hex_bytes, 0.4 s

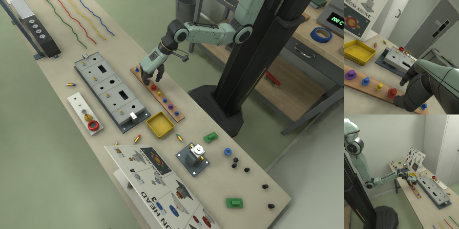R -64 735 576, -5 100 -3, -88 -5 -47, 19, tips 20 29 149, 20 82 150, 8 52 89, -14 48 80. Camera 799, 4 88 47, 100 -4 0

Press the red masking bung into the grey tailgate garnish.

84E82290D800800800D5F800800800800800800800800800800800800
